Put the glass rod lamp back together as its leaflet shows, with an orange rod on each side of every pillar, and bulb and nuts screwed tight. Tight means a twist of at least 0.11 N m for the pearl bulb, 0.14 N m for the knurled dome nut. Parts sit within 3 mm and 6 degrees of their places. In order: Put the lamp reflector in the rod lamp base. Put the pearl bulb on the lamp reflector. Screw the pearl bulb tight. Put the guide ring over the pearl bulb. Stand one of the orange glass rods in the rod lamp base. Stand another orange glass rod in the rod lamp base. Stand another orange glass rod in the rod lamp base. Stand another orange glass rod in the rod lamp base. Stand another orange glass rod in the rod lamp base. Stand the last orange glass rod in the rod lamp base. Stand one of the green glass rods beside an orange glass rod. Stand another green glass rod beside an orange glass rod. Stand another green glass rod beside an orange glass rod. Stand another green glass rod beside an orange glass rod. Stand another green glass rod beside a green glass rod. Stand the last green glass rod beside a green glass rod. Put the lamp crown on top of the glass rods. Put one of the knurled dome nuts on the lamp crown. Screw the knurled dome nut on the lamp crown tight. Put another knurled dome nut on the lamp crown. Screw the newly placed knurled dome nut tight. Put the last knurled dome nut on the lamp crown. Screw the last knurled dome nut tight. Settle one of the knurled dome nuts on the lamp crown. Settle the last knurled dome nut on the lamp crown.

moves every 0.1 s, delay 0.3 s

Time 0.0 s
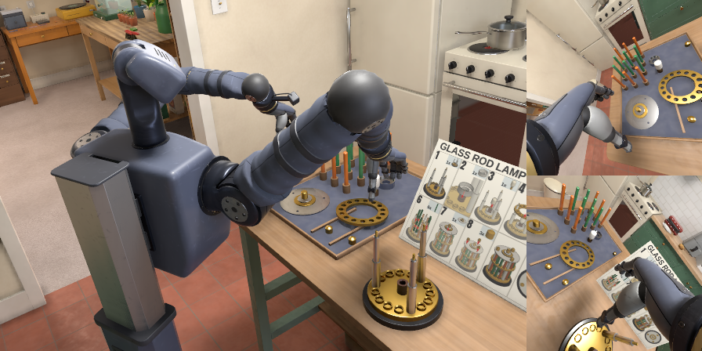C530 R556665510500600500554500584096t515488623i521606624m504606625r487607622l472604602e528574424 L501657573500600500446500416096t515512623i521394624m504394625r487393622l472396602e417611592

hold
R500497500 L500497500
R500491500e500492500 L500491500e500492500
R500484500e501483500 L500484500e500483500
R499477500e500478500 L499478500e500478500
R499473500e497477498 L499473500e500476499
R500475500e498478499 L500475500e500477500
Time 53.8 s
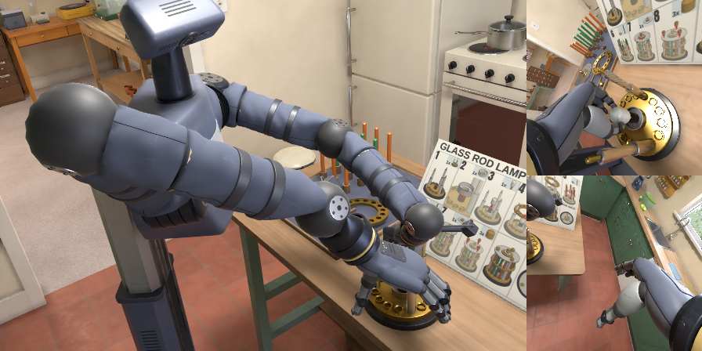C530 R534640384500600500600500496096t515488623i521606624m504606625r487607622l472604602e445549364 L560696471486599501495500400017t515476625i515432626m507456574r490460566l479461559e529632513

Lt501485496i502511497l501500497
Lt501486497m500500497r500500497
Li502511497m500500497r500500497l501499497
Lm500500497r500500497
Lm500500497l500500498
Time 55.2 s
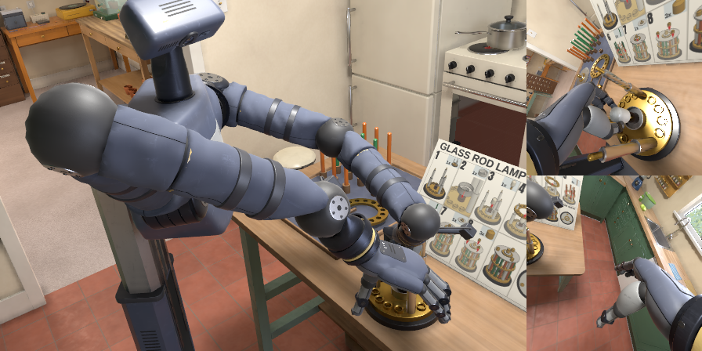C530 R534640384500600500600500496096t515488623i521606624m504606625r487607622l472604602e445549364 L560696471486599502484500401014t515474625i516434625m507456564r490459557l479459552e530631515

L500500500500516500500r499499499
L500500500500516500500
L500500500500516500500
L500500500500516500500e502501509
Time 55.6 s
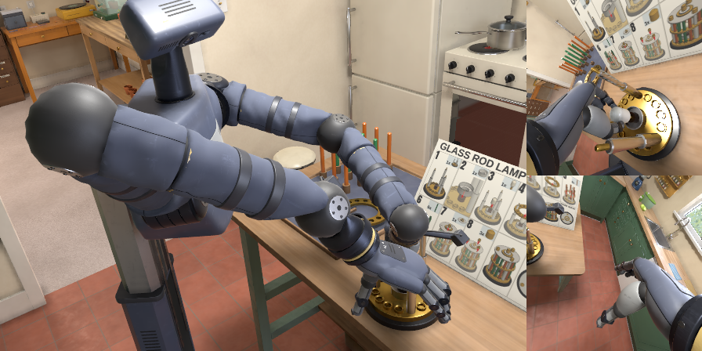C530 R534640384500600500600500496096t515488623i521606624m504606625r487607622l472604602e445549364 L560696471487599505463500407015t515474625i516434625m507455562r490458556l478459551e531629518

L500500500500516500500
L500500499500516500500e501503510
L500500500500515500500
L500500500500515500500
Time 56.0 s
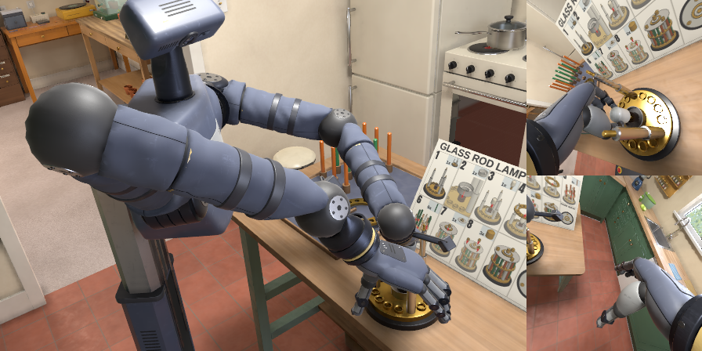C530 R534640384500600500600500496096t515488623i521606624m504606625r487607622l472604602e446549364 L560696471488599509442500419015t515474625i516434625m507455562r490458556l478459551e532629522

L500500500500516500500e503497511
L500500500500516500500
L500499500500516500500
L500499500500516500500
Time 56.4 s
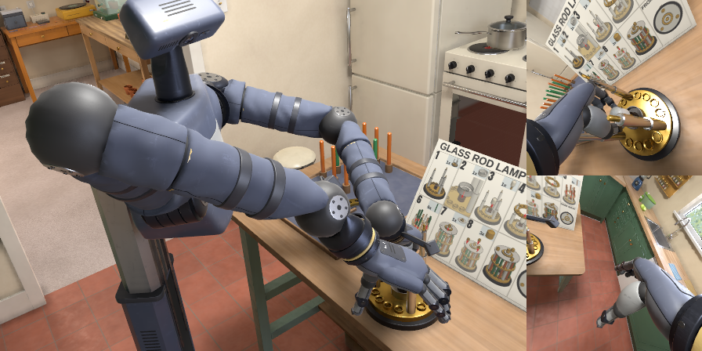C530 R534640384500600500600500496096t515488623i521606624m504606625r487607622l472604602e446549364 L561696471490599511426500432015t515474625i515433625m507455562r490458556l478459551e533628525

L499499499500516500500
L499499499500516500500
L500499499499516500500
L500499499499515500500
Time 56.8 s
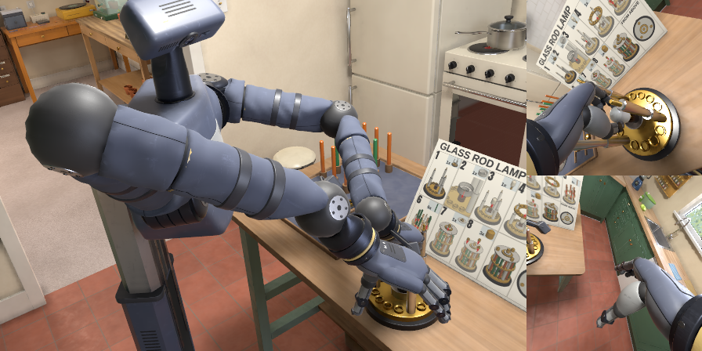C530 R534640384500600500600500496096t515488623i521606624m504606625r487607622l472604602e445549364 L561696471494599514411500455015t515474625i515433625m507455562r490458556l478459551e534626531

L499499500500515500500
L499499499500516500500
L499499499500516500500
L498499499500516500500
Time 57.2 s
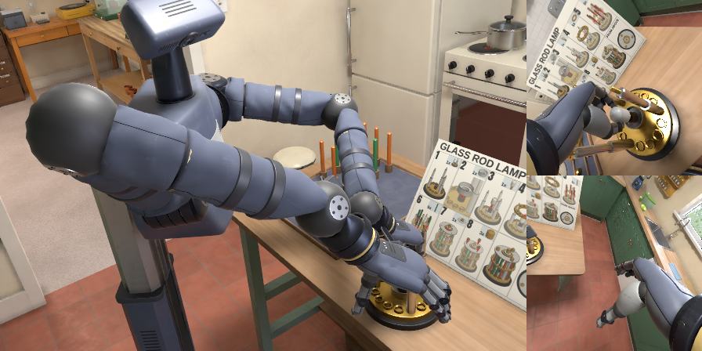C530 R534640384500600500600500496096t515488623i521606624m504606625r487607622l472604602e445549364 L561696471497599514403500477015t515474624i515433625m507455562r490458556l478459551e535623536

L499499499500516500500
L499499499500516500500e500497514
L498499499499516500500
L498500499499516501500
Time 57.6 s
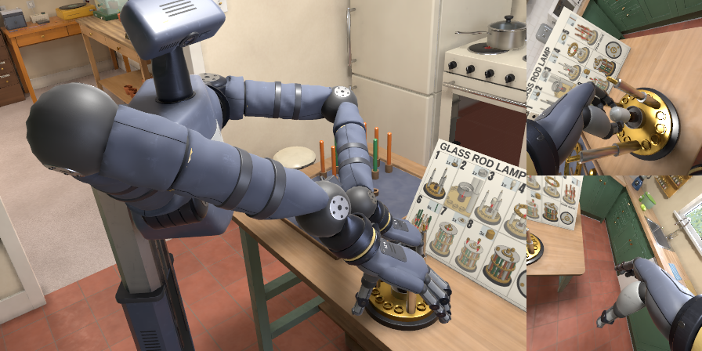C530 R534640384500600500600500496096t515488623i521606624m504606625r487607622l472604602e445549364 L561696471501599515400501502014t515473624i515432625m507455562r490458556l478459551e535620541

L498500500500516501500
L498500500500516500500t502489497r500499500
L498500500500516500500
L498500500500516500500
